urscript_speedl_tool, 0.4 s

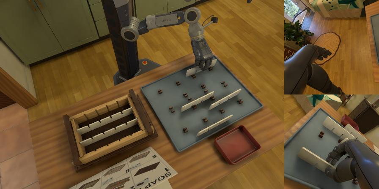R 257 706 575, 4 100 -8, 40 -9 -91, 11, tips 15 33 124, 24 60 126, 6 60 125, -10 40 66, -21 39 59. L 393 493 789, 0 100 0, -83 0 55, 96, tips 15 12 123, 21 -106 124, 4 -106 125, -13 -107 122, -28 -104 102. Base. Camera 759, -4 86 51, 100 5 0

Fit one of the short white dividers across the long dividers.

speedl(in_tool([0.000, 0.000, 0.000, 0.00, 0.00, 0.00]), a=5) # right
rq_move(255) # right
set_thumb([0.001, 0.009, 0.000]) # right
set_index([0.000, -0.014, -0.002]) # right
set_middle([0.000, -0.012, 0.000]) # right
set_ring([0.000, 0.000, 0.000]) # right
set_little([0.000, 0.000, 0.000]) # right
speedl(in_tool([0.000, 0.000, 0.000, 0.00, 0.00, 0.00]), a=5) # left
rq_move(0) # left
set_thumb([0.000, 0.000, 0.000]) # left
set_index([0.000, 0.000, 0.000]) # left
set_middle([0.000, 0.000, 0.000]) # left
set_ring([0.000, 0.000, 0.000]) # left
set_little([0.000, 0.000, 0.000]) # left
set_base([0.000, 0.000, 0.000])
